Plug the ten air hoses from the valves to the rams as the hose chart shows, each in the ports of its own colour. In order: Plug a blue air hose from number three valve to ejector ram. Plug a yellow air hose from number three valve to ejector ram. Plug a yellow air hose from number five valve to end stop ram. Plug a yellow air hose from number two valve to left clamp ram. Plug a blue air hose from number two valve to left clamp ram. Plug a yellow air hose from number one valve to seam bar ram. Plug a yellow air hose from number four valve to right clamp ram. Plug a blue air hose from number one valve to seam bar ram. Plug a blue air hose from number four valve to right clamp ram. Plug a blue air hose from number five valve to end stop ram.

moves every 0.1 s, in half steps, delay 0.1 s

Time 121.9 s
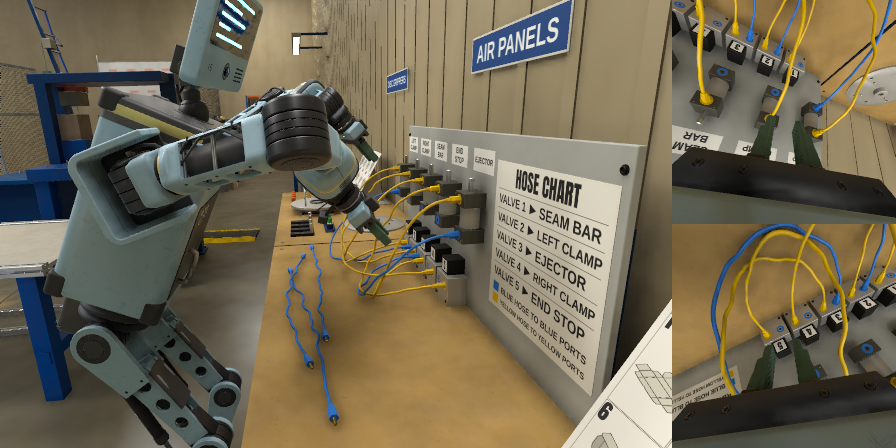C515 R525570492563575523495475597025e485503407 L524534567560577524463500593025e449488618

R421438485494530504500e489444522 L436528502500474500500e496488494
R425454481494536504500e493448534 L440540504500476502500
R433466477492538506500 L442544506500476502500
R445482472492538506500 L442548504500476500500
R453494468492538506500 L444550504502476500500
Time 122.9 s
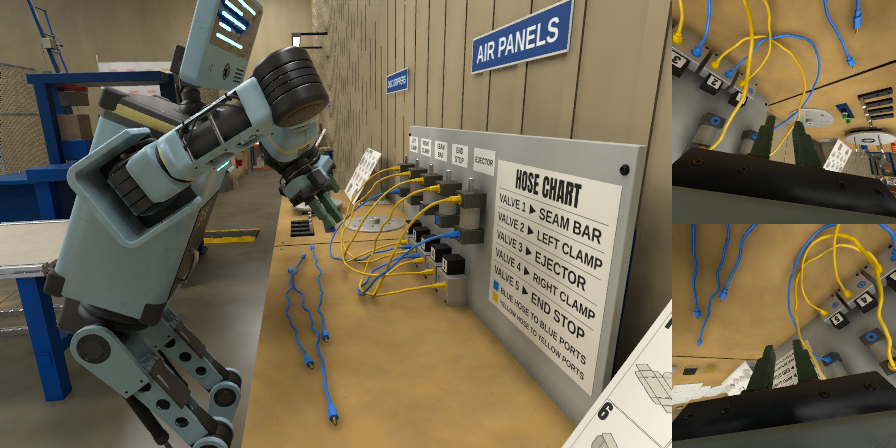C515 R497560476554579472559488580025e483489421 L494559570543576548426500567025e455491614

R473520461492538506500 L456558508500476502500e527524485
R474524457492538504500 L460558510500478502500e524526489
R474532451492538504500 L461560513500478500500
R472548441494538506500 L461562513500476500500
R473558429494536504500e509530474 L463560513500476500500
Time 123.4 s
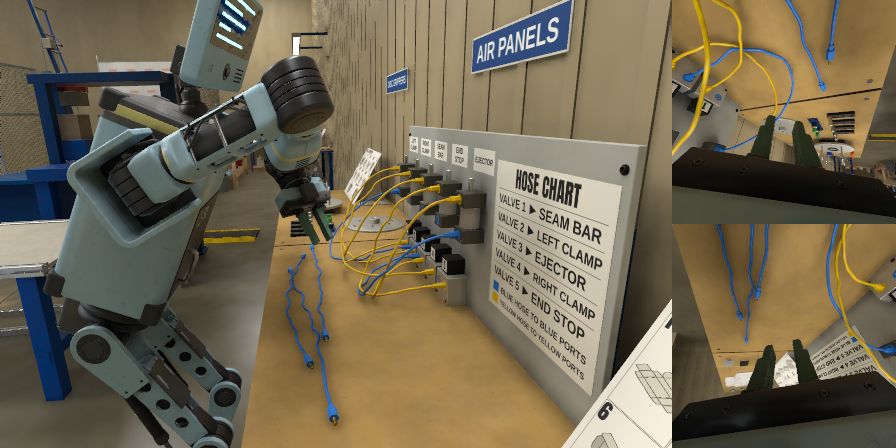C515 R490569463537578450584496555025e486493422 L483575573532576556413500549025e462499611

R477568419494530504500e505534462 L465562513500476502500
R481572417496522504500 L465564515500476500500
R483576419498516502500 L465568515500476500500
R487576423498510500500 L467566513500478500500
R489578426498506502500 L471562513500478500500
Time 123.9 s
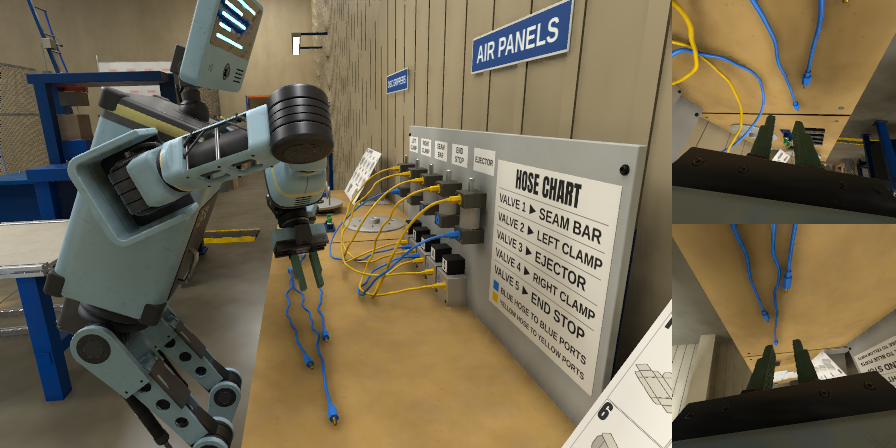C515 R485588441524577441593499537025e486506409 L473593576519576562404500529025e467512609

R489578428500506502500 L475556513500480500500
R490568440500504500500 L480546509498484500500
R496550454500502500500 L484534505500488500500
R499526476e491520480 L492520504
Re494512488 L498506502500498500500
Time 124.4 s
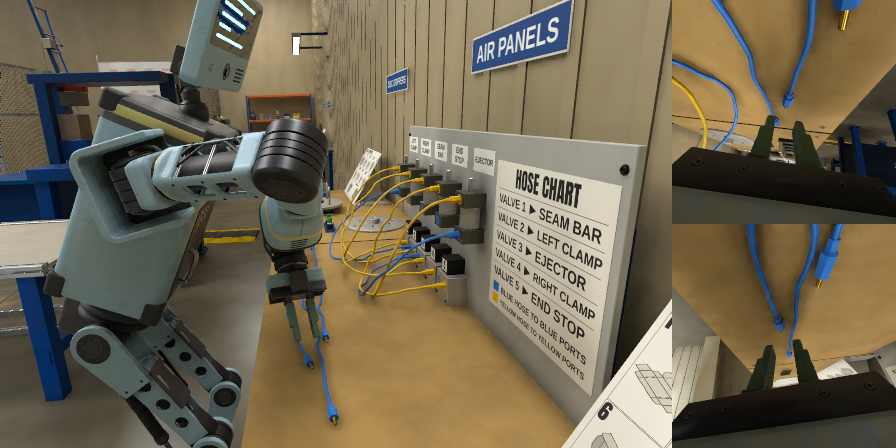C515 R483604427522577440594500534025e483516398 L469604578510576564401500516025e469522609

hold
hold
R500500500
hold
R502500500
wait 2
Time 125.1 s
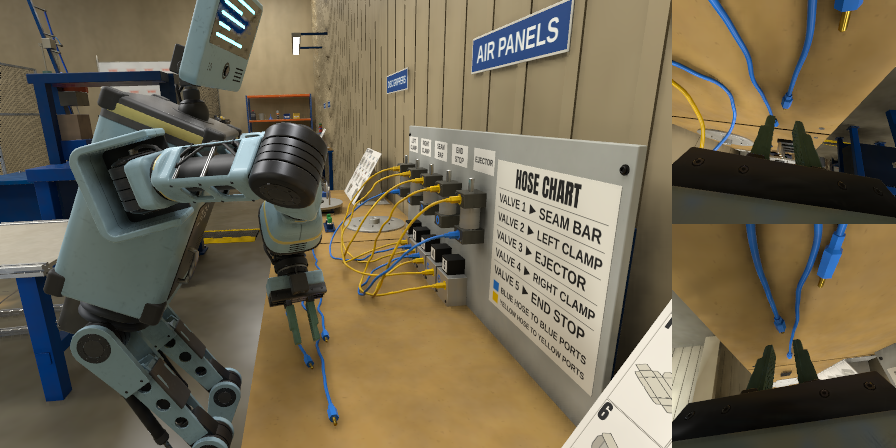C515 R484604427522577440594500534025e483517398 L469604579510576564401500515025e468521609

hold
R500518498e500524498 L500520504500498500500
R498538496e498550492 L500540508498494500500
R496544496498502500500 L500544506
R498536498 L500534502
R500526500 L500524500e506510490
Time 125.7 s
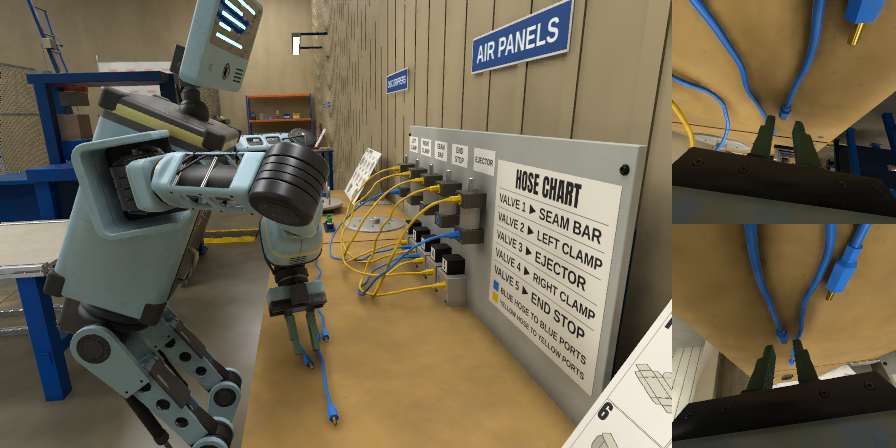C515 R483611426521576439594500534025e484525398 L469611580508577563401500513025e469527609

R500514500 L500516500
R500506500
hold
hold
R500500500500500500475 L500500500500500500475
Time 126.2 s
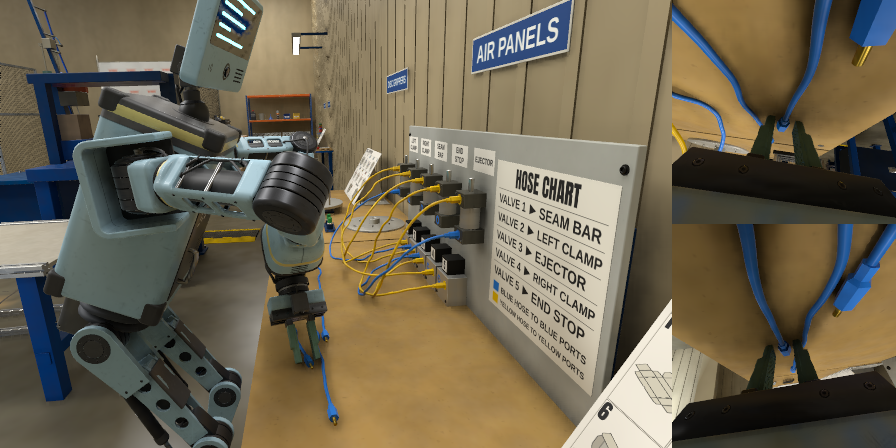C515 R483614426521576439594500534025e484527398 L469614580508577563401500513025e469527608

hold
hold
hold
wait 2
R498462504502498498500 L500478498500502500500
R498424510502496498500 L500454496
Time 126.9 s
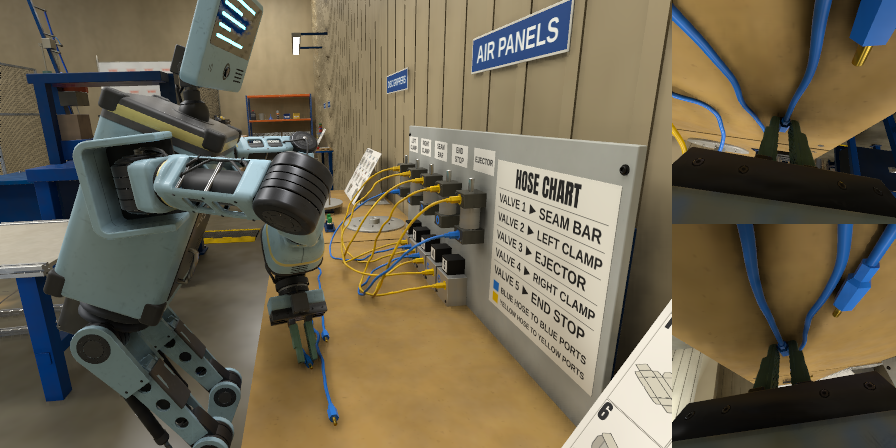C515 R483613426522576439594500534014e484525397 L468614580508577563401500513014e469526608

R501402514504496498500 L500438494500504500500
R505400518502496498500e484432487 L502432494
R519404533502496498500e494432510 L508426492502506502500
R532412547500496500500 L516426493500510502500
R540416558500496500500 L524428493500516500500
